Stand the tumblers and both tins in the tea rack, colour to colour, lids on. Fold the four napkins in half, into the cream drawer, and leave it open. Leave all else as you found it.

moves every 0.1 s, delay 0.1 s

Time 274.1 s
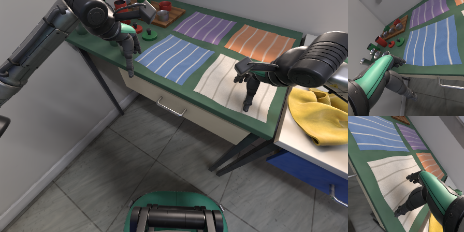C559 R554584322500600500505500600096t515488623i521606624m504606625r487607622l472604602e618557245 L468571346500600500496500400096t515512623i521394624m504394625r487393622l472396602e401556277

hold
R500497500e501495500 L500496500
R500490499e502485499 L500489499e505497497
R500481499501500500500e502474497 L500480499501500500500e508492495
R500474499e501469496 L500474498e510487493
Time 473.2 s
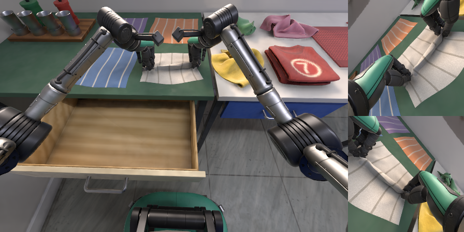C559 R519589367500600501478499597000t514538625i518550625m504549627r487547622l472549610e570572278 L476589364500600501471501404000t515459625i523449626m504449625r487453622l473451609e414567280

R501494499 L501493501
R500489498 L500489502
R500486497 L499486501
R500486498 L499485500
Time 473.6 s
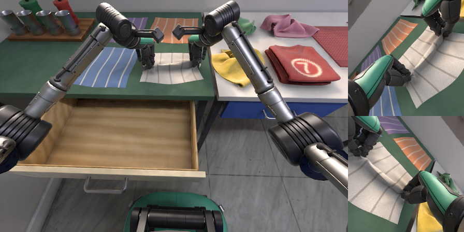C559 R519587366500600501478499597000t514538625i518550625m504549627r487547622l472549610e570572278 L476587364500600501471501404000t515459625i523449626m504449625r487453622l473451609e414566281

R500486498 L500485500
R499485497 L500485501
R499485496 L500486501
R500485496 L499486501
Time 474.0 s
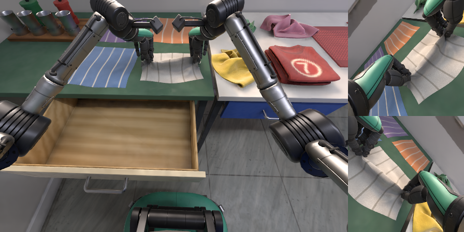C559 R519581365500600501478499597000t514538625i518550625m504549627r487547622l472549610e570570280 L476580364500600501471501404000t515459625i523449626m504449625r487453622l473451609e415563283

R500487497 L499487501
R500490498 L499489501
R500494499
R500497499 L500497500
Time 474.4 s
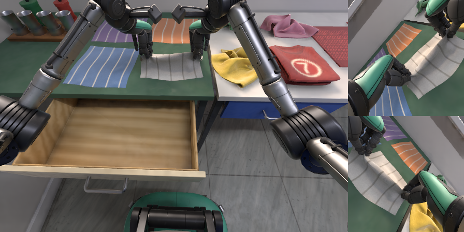C559 R519577364500600501478499597000t514538625i518550625m504549627r487547622l472549610e570568280 L476576365500600501471501404000t515459625i523449626m504449625r487453622l473451609e415562284

hold
hold
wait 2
R499495499 L498495499
R498489498 L497490497
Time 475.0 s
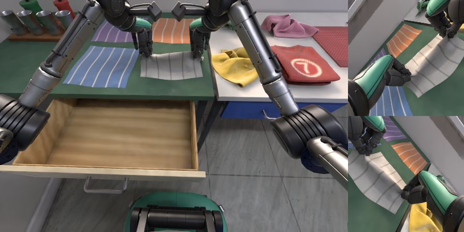C559 R519576364500600501478499597000t514538625i518550625m504549627r487547622l472549610e570568281 L476575365500600501471501404000t515459625i523449626m504449625r487453622l473451609e415562284

R498480496 L497481496
R498475494 L498476494
R497469491e501485508 L497468491
R496467487e507480509 L495465487
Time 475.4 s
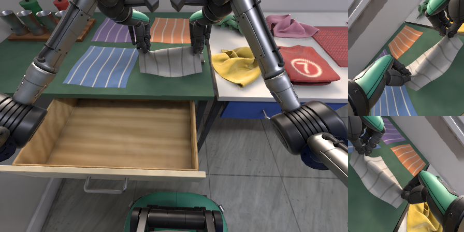C559 R518568362500600501478499597000t514538625i518550625m504549627r487547622l472549610e569564283 L475568363500600501471501404000t515459625i523449626m504449625r487453622l473451609e415558285

R494469482e507483507 L493469482
R492476476 L490476477
R488486470 L488486470
R485494464 L485493465
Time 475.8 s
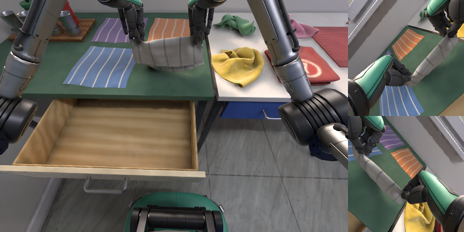C559 R515557355500600501478499597000t514538625i518550625m504549626r487547622l472549610e571561285 L471556355500600501471501404000t515459625i523449626m504449625r487453622l473451609e410556284

R483500460 L483499462
R482502459 L482501461
R483504459e499508496 L483503460e473503476
R483505461e506501499 L484505461
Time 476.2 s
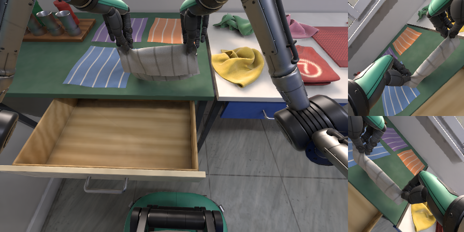C559 R508557339500600502478498597000t514538625i518550625m504549626r487547622l472549610e570565283 L465556340500600502471502404000t515459625i523449626m504449625r487453622l473451609e400559276

R486508465e513495500 L486509465
R489513470e516492500 L488513469
R491520476e519493498 L490520476
R493527481e520495496 L492528483
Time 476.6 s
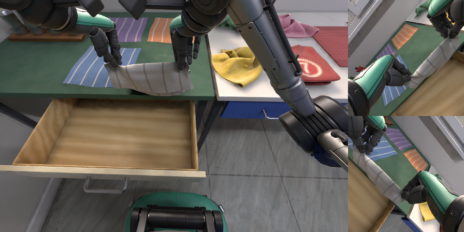C559 R503561325500600502478498597000t514538625i518550625m504549626r487547622l472549610e576562282 L459559327500600502471502404000t515459625i523449626m504449625r487453622l473451609e391560264

R495534488e517504492 L495535489
R497539493e512512487 L498540493
R498542495e509517485 L500542496
R499540496 L501541497
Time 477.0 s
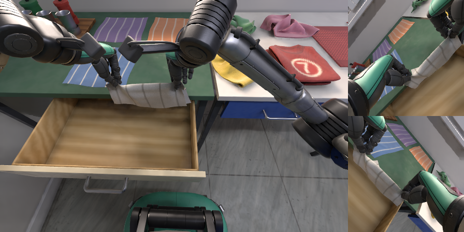C559 R501573321500600501478499597000t514538625i518550625m504549626r487547622l472549610e580564279 L457572323500600501471501404000t515459625i523449626m504449625r487453622l473451609e387562256

R500535497 L501535497
R501526499 L500527497
R500517499 L500518498
R500510499 L500511499
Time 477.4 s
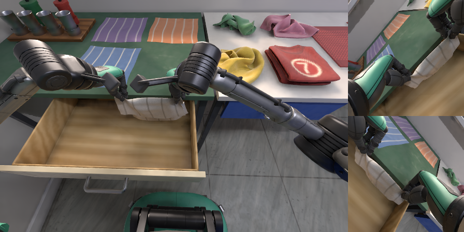C559 R500587320500600501477499597000t514538625i518550625m504549626r487547622l472549610e583570274 L457586322500600501471501404000t515459625i523449626m504449625r487453622l473451609e385565249

R500505499 L500505500
hold
hold
hold
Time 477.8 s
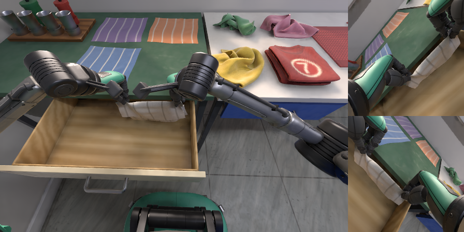C559 R501590320500600501478499597000t514538625i518550625m504549626r487547622l472549610e584571273 L457590321500600501471501404000t515459625i523449626m504449625r487453622l473451609e385565248

hold
hold
hold
hold
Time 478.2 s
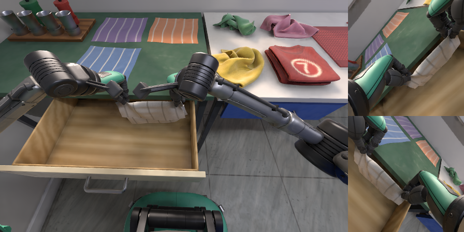C559 R501590320500600501478499597000t514538625i518550625m504549626r487547622l472549610e584571273 L457590321500600501471501404000t515459625i523449626m504449625r487453622l473451609e385565248

hold
hold
hold
hold
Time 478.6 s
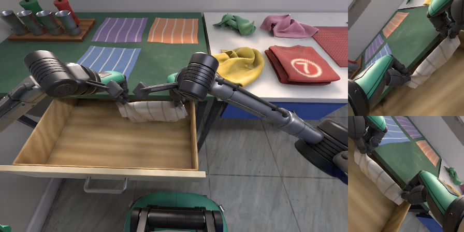C559 R501590320500600501478499597000t514538625i518550625m504549626r487547622l472549610e584571273 L457589321500600501471501404000t515459625i523449626m504449625r487453622l473451609e385565248

hold
hold
R500503498 L500503499
R500506497 L500507498
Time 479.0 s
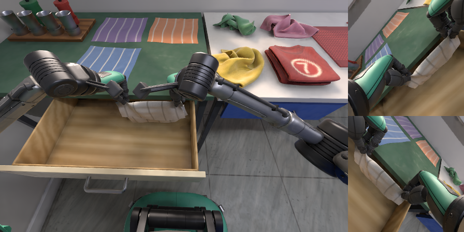C559 R501590320500600501478499597000t514538625i518550625m504549626r487547622l472549610e584571273 L457589321500600501471501404000t515459625i523449626m504449625r487453622l473451609e385565248

R500510496 L500510497
R499511497 L500512496
R500513497 L500513495
R500514496 L500514494
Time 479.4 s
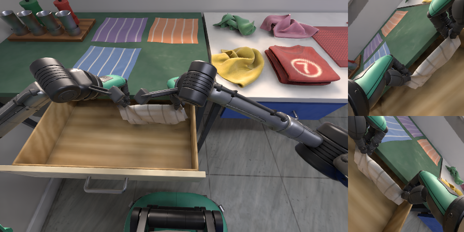C559 R500594318500600501478499597000t514538625i518550625m504549626r487547622l472549610e584573271 L457593321500600501471501404000t515459625i523449626m504449625r487453622l473451609e384565246

R501514495 L500513494
R501512494 L500513494
R500512494 L500512495
R499512493 L500512494
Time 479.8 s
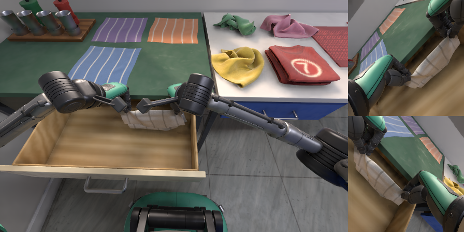C559 R501599317500600501478499597000t514538625i518550625m504549626r487547622l472549610e586575269 L457599318500600501471501404000t515459625i523449626m504449625r487453622l473451609e383565243

R499512493e502502497 L500511493
R499513493 L500511493
R499511495 L500510493
R499509495 L500509494
